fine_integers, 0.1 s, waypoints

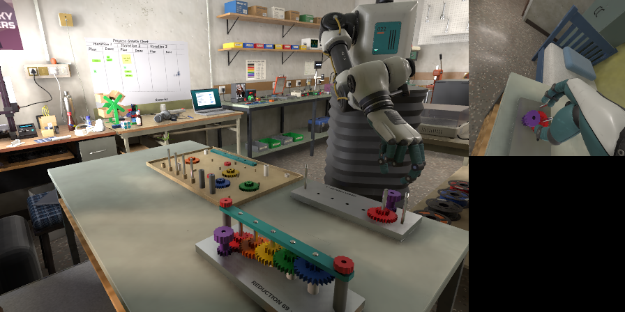R 626 -102 933, 1 -2 -100, 86 51 0, 43, tips 16 18 124, 24 76 125, 7 76 126, -10 40 66, -21 39 60. Base. Camera 1259 -332 1160, -93 -19 -30, -20 98 -3
62612,-10232,93264,15377,27161,-235,4292,1552,1785,12438,2421,7554,12546,666,7598,12564,-964,3996,6605,-2123,3906,5981,0,0,0

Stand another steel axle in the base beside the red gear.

62548,-10550,94287,15467,27184,-145,4286,1549,1796,12439,2417,7561,12544,661,7639,12574,-966,3999,6619,-2077,3945,5924,-3,-5,-8
